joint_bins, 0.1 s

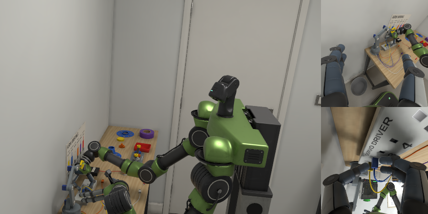R joints 19 38 66 57 -88 151, 669 -260 43, -19 58 -79, -88 -45 -12, 20, tips 0 -19 129, 12 18 131, -12 19 131. L joints 20 18 137 97 -107 86, 500 139 315, 67 -63 -39, -63 -76 14, 126, tips 0 75 145, 12 -74 147, -12 -74 147. Torso joints 503. Base. Camera 255 1310 1046, 3 -95 -30, -99 -6 9

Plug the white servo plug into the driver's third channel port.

129 120 152 120 118 133 42 128 128 128 128 127 128 128 128 128 128 128 128 128 128 128 255 128 128 128 128 128 128 128 128 128 128 128 128 128
